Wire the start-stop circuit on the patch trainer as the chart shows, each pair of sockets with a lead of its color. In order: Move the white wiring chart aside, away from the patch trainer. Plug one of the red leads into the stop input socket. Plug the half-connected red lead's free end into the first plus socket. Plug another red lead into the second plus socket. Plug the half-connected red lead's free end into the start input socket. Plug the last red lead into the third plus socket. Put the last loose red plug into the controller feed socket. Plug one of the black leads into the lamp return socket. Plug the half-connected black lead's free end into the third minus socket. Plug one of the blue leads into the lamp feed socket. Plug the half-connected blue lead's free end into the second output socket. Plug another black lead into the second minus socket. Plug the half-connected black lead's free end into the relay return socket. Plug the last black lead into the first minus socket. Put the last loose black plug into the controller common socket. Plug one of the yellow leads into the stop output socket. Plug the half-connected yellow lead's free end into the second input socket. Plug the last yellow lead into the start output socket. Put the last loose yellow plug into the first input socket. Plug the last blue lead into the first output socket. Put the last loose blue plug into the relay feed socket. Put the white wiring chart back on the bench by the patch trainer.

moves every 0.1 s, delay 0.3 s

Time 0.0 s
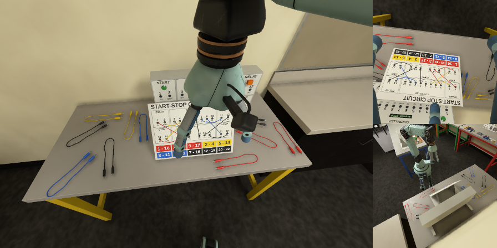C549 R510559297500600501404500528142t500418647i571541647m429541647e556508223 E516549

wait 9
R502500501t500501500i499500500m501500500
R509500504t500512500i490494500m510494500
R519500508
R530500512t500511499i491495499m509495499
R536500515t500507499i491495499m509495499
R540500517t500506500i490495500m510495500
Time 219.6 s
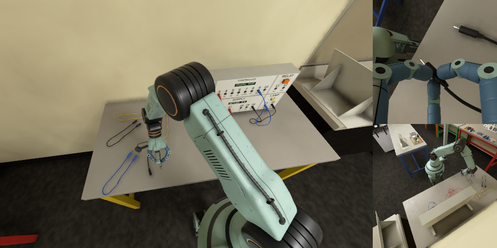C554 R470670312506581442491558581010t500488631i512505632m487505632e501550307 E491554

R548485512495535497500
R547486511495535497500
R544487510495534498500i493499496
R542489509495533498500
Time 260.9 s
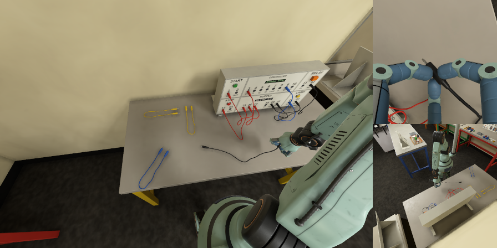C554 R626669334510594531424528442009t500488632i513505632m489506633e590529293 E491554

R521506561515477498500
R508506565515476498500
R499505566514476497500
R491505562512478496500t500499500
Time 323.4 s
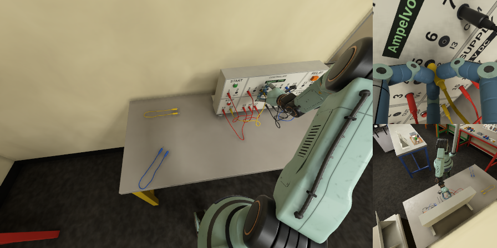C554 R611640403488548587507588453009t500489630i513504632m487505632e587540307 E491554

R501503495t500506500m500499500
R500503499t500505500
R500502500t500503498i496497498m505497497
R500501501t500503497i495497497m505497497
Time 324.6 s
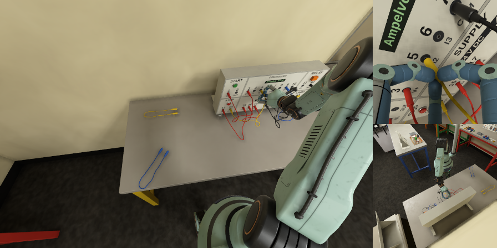C554 R611640401488548587507588452006t500491631i510507631m490506630e588539307 E491554

hold
R499501505
R499500503
hold
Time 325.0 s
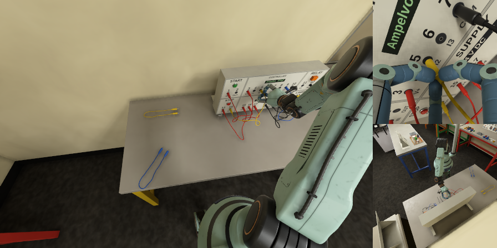C554 R611640402488548587506588452007t500492631i512508631m490507629e587539307 E491554

Ri497498499
hold
hold
R500500502i498499499m501499500
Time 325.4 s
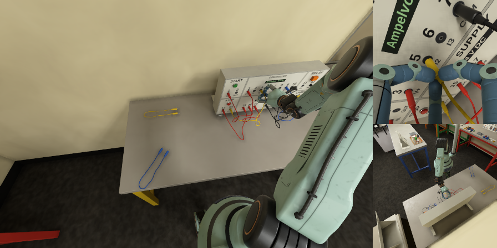C554 R611640401488548587506588452007t500492631i512507631m490507630e587539306 E491554

R500500500i499500500m501500500
R500500499t500498500i502501500m498501500
R500500499t500495500i504502500m496502500
R500500498
R501500497t500494501i501501501m498501501
R501501497t500495501i500500501m499501502
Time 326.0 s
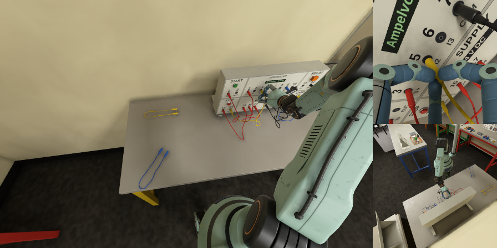C554 R611640400488548587507588452007t500492631i511507631m490506630e588539306 E491554

R501502498t500504502i497498502m501499503
R500503498t500504501i497498501m502498502
R500504498t500505501i496498501m503498501
Rt500500499i495497500m504497500
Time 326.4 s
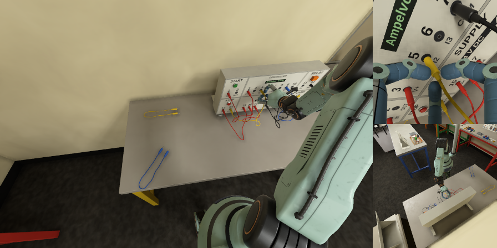C554 R611640399488548587507588452016t500485632i514509632m486508631e588539306 E491554

Rm505497500
Rt500501499i495497500m505497500
R500500501t500501499i499499499m501500499
R500498505t500506497i494497495m506497495
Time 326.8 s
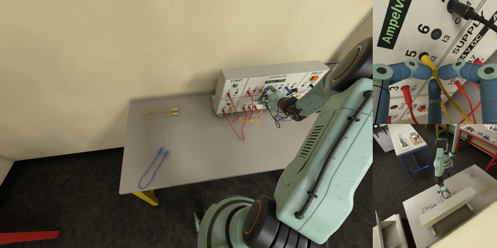C554 R611641399488548587507588453009t500487634i511506633m489506633e588539306 E491554

R499497509i493496494m507497494
R498498510t500506497i492495495m507496495
R498498511i492494495m508495495
R498498511t500505498m508494495
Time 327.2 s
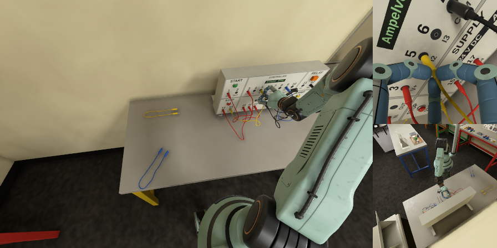C554 R611641399488548587507588452006t500488632i508505633m491505632e588539306 E491554

R498499510i491494494m509494494
R499500509t500506497i490493493m510493494
R500501509
R499502508t500506496i489492492m511492493
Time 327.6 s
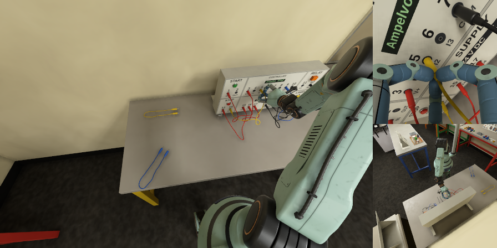C554 R611640401488548587506588452005t500490631i508506632m491506632e588539307 E491554

R498503508t500507496i488492491m512492492
R496502508
R496500508t500508495i487491490m513491491
hold
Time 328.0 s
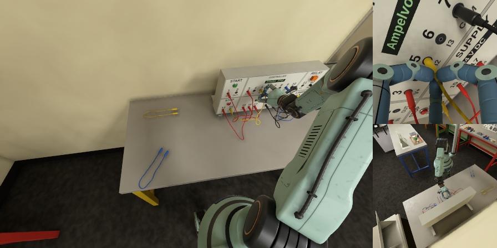C554 R611640402488548587506588452005t500490631i508506632m491507631e588540307 E491554

R498501508t500509494i486490489m514490489
R499500506
R499500504t500510494i484489488m516489488
R499500503
Rt500511493i483489486m517489487
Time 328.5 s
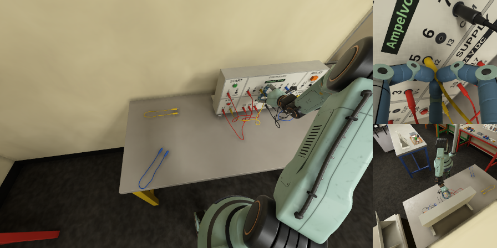C554 R611640402488548587506588452005t500490631i508506632m491507632e587540307 E491554

Rt500511492i483489485m517489485
Rt500512491i482488484m518488484
hold
R499500502t500507494i488492489m512492489
R500500501t500498499i500499497m501498497
R500500500t500491501i508504500m493503500
R500499500t500490502i510505501m491505501
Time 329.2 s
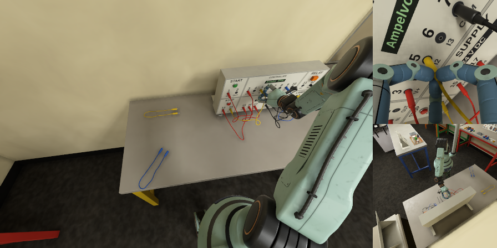C554 R611640401488548587506588452004t500490631i508506632m491506632e588539306 E491554

R500498498t500492502i510505502m491505502
R501498496t500497500i505502501m496502501
R501497493i501501500
R501495491i499500500
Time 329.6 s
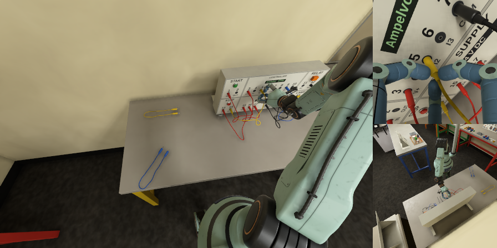C554 R611640400488548587507588452016t500483632i513508632m486508632e588539306 E491554

R502492489
R502489486
R502487481500499499500
R503485477501496498500
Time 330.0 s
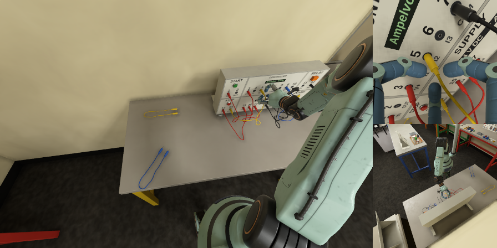C554 R611639398488548587507588452025t500480632i518510633m482510633e588537304 E491554

R505482470502489494500
R505480464503482489500
R498481464504474484500
R489486469505469482500
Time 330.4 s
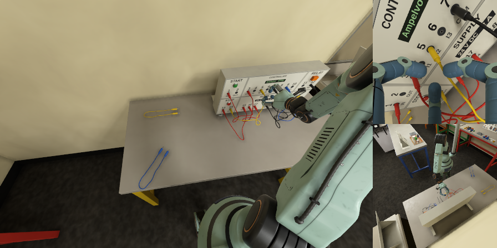C554 R612633390487548587509588453024t500480632i517510633m482510633e588532298 E491554

R480494481505467481500
R473500491505467481500
R470504497505467481500
R470506499505467481500
